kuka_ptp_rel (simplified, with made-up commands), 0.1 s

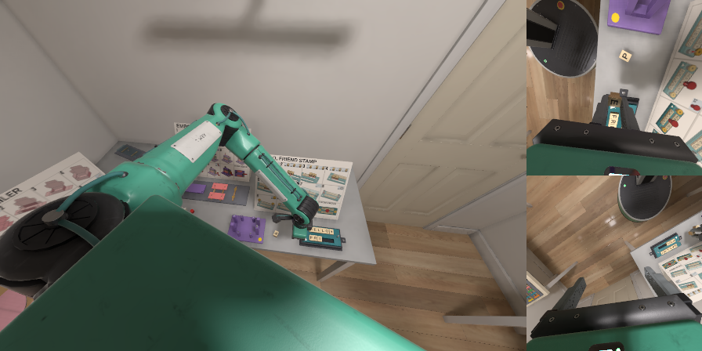R joints 48 77 -25 127 -83 114 -134, 407 -411 494, 0 0 -100, 0 100 0, 110. L joints 78 18 -123 106 65 -59 28, 420 45 103, 1 0 -100, 94 33 1, 23. Torso joints 842. Base. Head 29 52. Camera 121 35 826, 54 30 -78, 48 -88 0

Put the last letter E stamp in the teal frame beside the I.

R: PTP_REL {A1 0.03, A2 -0.02, A3 -0.01, A4 0.04, A5 0.01, A6 0.02, A7 0.05}
L: PTP_REL {A1 -0.02, A2 -2.26, A3 0.97, A4 -2.48, A5 1.78, A6 -0.45, A7 -0.53}
L: GRIP(0.3)
